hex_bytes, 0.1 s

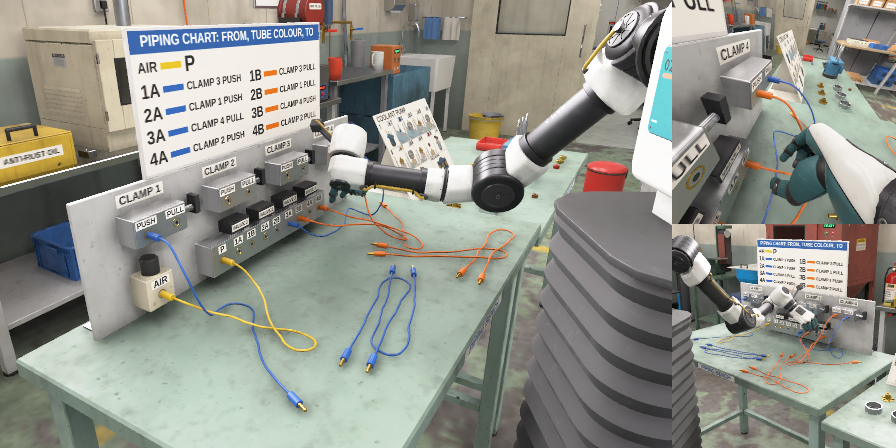R 9 425 1212, -37 88 29, 61 0 79, 14, tips 15 27 125, 15 67 125, 6 44 74, -10 40 66, -21 39 60. Base. Camera 528, 0 38 92, 100 -1 0

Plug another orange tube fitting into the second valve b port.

800800800800800800DBA800800800800800800800800800800800800800800800800800800
